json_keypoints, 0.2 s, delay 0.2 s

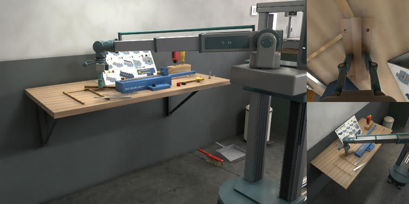R 594 -732 847, 7 0 -100, -49 -87 -3, 36. Base. Camera 1324 870 1227, -55 -79 -27, -82 57 -1
{"arm": {"points": [586.4, -732.2, 967.1, 608.2, -707.4, 848.4, 580.5, -756.5, 846.4]}, "base": [0.0, 0.0, 0.000]}

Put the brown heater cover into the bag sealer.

{"arm": {"points": [586.3, -732.0, 966.2, 601.6, -719.0, 847.0, 587.2, -744.6, 846.0]}, "base": [-0.1, 0.0, 0.000]}
